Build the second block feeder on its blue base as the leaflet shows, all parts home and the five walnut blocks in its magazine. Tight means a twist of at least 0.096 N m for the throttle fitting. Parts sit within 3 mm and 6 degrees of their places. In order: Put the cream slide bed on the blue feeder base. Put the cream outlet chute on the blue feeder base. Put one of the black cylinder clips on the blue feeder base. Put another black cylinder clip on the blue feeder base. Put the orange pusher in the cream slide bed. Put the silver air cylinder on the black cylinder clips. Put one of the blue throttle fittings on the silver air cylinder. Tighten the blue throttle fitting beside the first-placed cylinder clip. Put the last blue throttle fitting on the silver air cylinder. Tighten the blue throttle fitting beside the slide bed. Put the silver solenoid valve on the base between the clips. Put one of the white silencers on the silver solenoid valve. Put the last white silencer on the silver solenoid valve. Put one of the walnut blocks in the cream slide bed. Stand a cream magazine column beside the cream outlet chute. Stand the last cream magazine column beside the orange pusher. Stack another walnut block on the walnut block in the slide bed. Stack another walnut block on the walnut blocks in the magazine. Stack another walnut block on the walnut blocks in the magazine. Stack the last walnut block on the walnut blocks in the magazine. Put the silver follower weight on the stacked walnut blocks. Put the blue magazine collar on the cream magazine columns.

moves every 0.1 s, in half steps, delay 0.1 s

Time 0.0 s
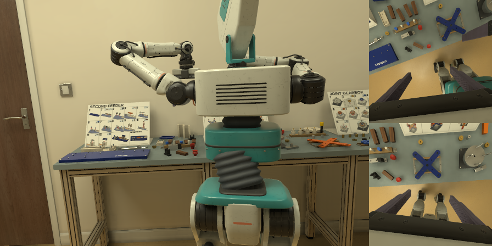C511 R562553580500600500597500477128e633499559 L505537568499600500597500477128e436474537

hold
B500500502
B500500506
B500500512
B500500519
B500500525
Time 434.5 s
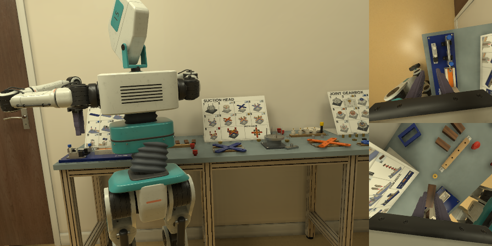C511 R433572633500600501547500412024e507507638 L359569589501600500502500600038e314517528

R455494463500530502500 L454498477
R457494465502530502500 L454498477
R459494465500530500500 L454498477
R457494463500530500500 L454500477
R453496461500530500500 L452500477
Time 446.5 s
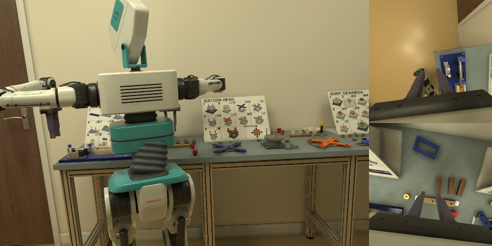C511 R480589653500600500600500503038e550517626 L335569577501600500503500600038e317515505

R538568523500486500500
R526564515502492500500
R512554508
R504540502
R500530500500500500500
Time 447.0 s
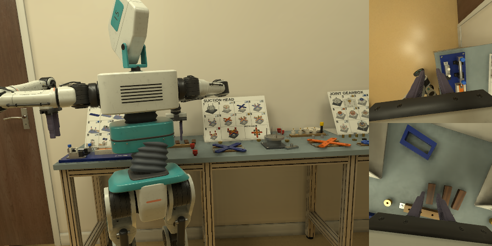C511 R487605656500600500599500510038e553523624 L335569577501600500503500600038e317515505

R500520502
R500512502
hold
hold
R500500498500500500462
hold
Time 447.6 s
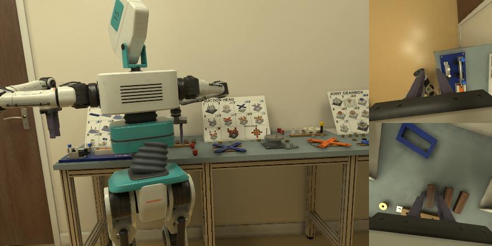C511 R486608657500600500599500510038e552524624 L335569577501600500503500600038e317515505

R500500500
hold
hold
hold
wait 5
R500478500
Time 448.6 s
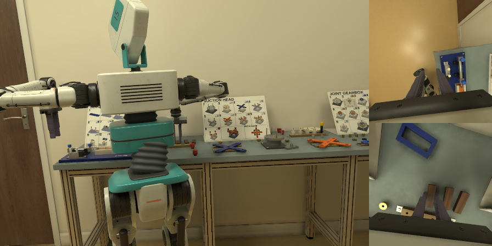C511 R486608657500600500599500510024e552525624 L335569577501600500503500600038e317515505

R498454498500502500500e504476500
R488434488500510500500
R476422478498518500500
R469418475498522500500
R465420473498524500500
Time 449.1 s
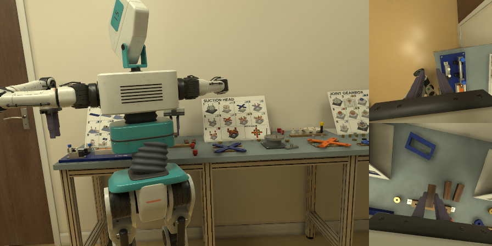C511 R482590653499600501600501498024e552518625 L335569577501600500503500600038e317515505

R463424471498526500500
R461432471500528500500
R457458473500528500500
R453482475498530500500e462484521
R451494475498532500500 Le500502500
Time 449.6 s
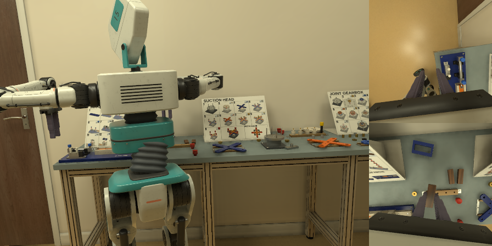C511 R470575645500600500596500472024e544512630 L335568577501600500503500600038e317514505

R449496475500532500500e458490519
R449496475500532500500
R450492477500532502500
R451496475500532502500
R451494475500530500500
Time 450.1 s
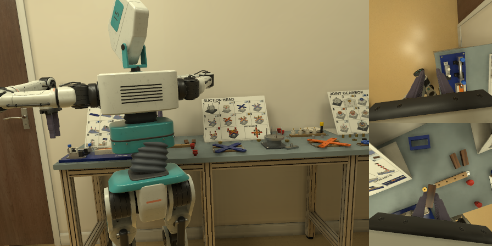C511 R456574638500600500582500443024e532509635 L335569577501600500503500600038e317515505

R451494475500530500500
R451494475500532502500
R451494475500532502500
R450494477500532502500
R449494475500532500500
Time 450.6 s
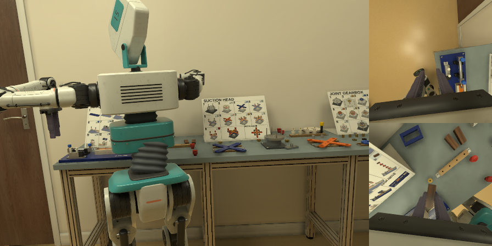C511 R443572632500600501562501421024e518508638 L335569577501600500503500600038e317515505

R451494475500530500500
R451496475500530500500
R451496475500532502500
R451494475500532502500e450484497
R451494475500532502500
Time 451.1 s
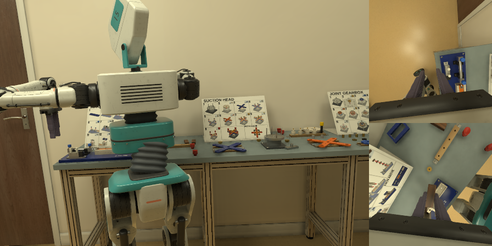C511 R429571625500600500535500406024e503505638 L335568577501600500503500600038e317514505

R451494475500532500500
R449496475500530500500
R447498473500530502500
R449502473500530502500
R455510473500522500500
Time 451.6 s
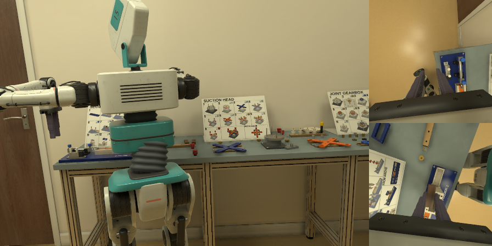C511 R415570618500600500506500400024e488503635 L335569577501600500503500600038e317514505

R463518475500514500500
R476516482
R488510490500502502500
R494504496500502502500
hold
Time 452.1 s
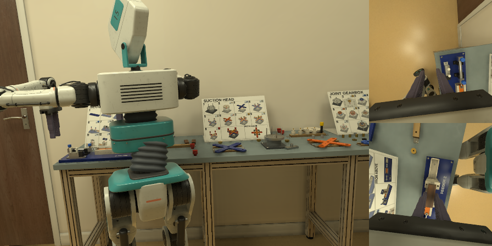C511 R409574613500600500499500400024e482504633 L335569577501600500503500600038e317514505

R500500500
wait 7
R500502500
R500504500500500498500
R500506500
R500506500
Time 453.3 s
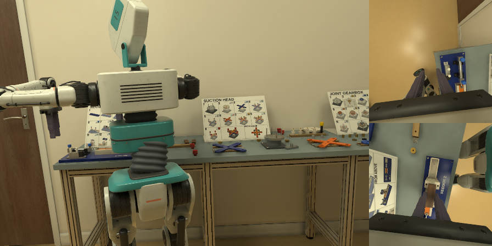C511 R409574613501600500499500400024e481505633 L335569577501600500503500600038e317514505

R500506500
R500506500
R500506500
R500506500
R500508500
